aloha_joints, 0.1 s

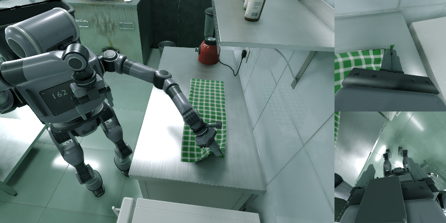R joints 135 -4 -103 62 -44 98 -116, 401 38 1217, 0 0 -100, 0 -100 0, 94. L joints 77 36 -75 52 -133 54 46, 720 404 961, 67 24 -70, 34 -94 1, 5. Torso joints 386. Camera 939 -52 1704, -55 42 -72, 61 79 -1
[1.344, 0.627, -1.308, 0.914, -2.324, 0.935, 0.799, 0.05, 2.348, -0.074, -1.805, 1.075, -0.760, 1.714, -2.027, 1.00, 0.386]

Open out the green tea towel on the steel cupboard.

[1.340, 0.616, -1.308, 0.888, -2.321, 0.919, 0.788, 0.00, 2.347, -0.074, -1.806, 1.074, -0.760, 1.714, -2.027, 1.00, 0.386]
